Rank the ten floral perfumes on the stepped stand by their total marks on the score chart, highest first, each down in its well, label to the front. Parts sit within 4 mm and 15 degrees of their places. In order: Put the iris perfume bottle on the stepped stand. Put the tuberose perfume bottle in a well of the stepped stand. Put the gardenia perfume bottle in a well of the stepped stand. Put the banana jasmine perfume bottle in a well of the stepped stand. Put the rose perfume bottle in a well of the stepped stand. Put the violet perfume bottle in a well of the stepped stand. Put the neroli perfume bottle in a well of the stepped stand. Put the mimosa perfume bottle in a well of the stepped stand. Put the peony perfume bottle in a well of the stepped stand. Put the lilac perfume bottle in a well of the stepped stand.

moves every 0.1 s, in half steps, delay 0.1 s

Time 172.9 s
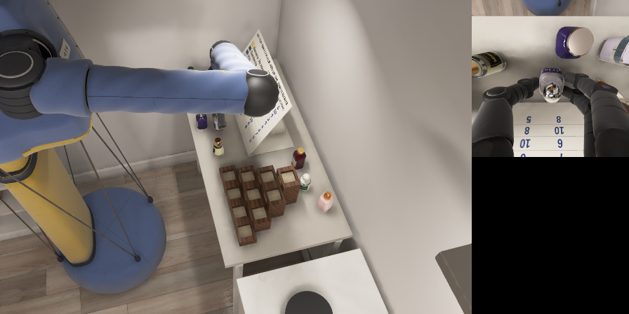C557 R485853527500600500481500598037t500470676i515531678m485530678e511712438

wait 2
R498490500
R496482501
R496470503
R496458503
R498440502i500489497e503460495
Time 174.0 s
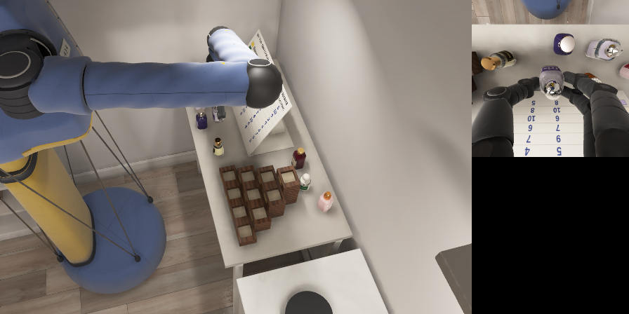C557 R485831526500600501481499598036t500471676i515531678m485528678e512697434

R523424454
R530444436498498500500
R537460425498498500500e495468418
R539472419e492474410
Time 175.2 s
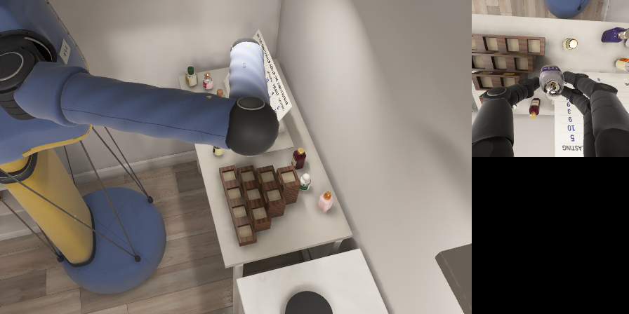C557 R511811477500600500476500597036t500471676i515531678m485528678e503678380

R564486431500498498500e473490435
R567488437e478498451
R572490442e481498460
R573486448e485496470
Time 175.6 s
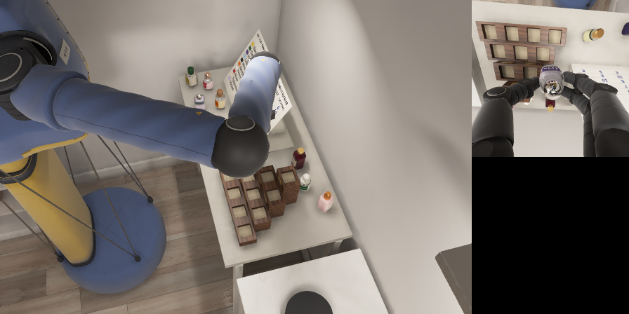C557 R524809464500600501475499597036t500471676i515531678m485528678e498676369

R571490450e488496476
R566490455
R560490460
R549498466
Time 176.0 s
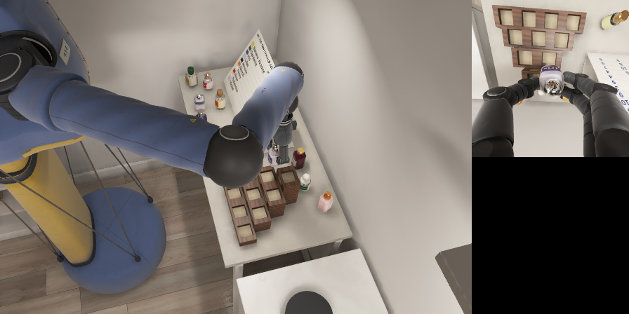C557 R539808453500600501475499597036t500471676i515531678m485528678e495676364

R540508471
R527522481
R515530492
R504532497
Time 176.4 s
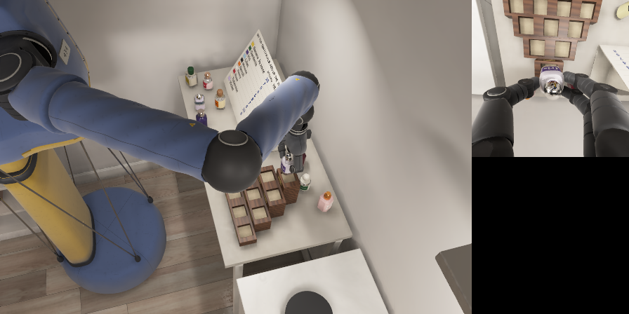C557 R547811448500600501475499597036t500471676i515530678m485528678e496679364

R498524498
R496514501500500500500
R496506503e503502506
R496500503e503498508
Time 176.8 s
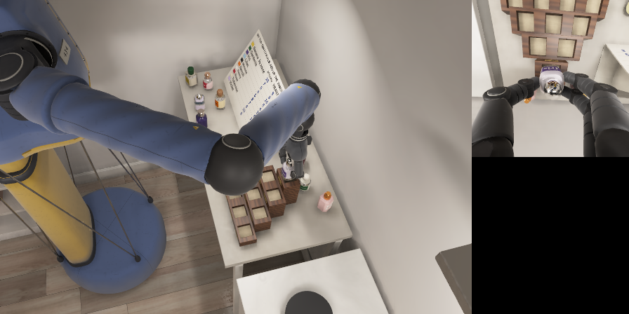C557 R548817447500600500475500597036t500471676i515531678m485528678e496681365

Re503504504
hold
hold
hold
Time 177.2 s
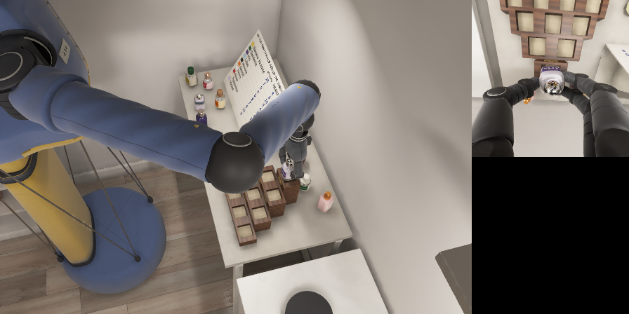C557 R547817447500600500475500597036t500471676i515531678m485528678e497681365

R502496502501504504500
R506498501503508506500
R506500501503508506500
R502502500503506506500
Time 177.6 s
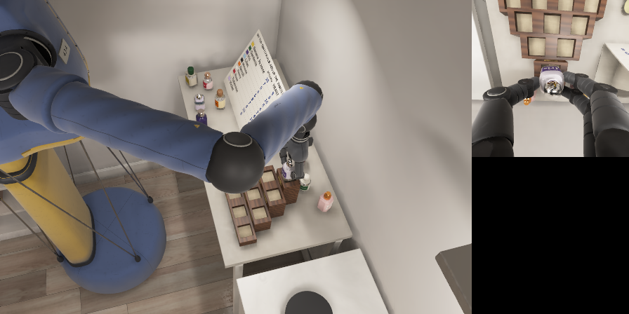C557 R549818447497600502479498598036t500471676i515530678m485528678e497682365

R502502500i500488496
R500504500
R496504503
R496504503
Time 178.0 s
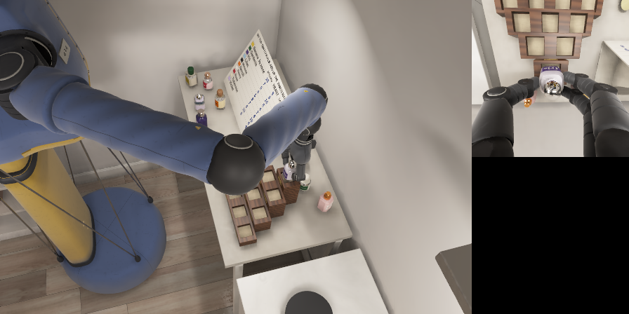C557 R549819447495600503480496598036t500471676i515530678m485528678e497683366

R496502503
R496502503500502500500
R496502501
R498502500
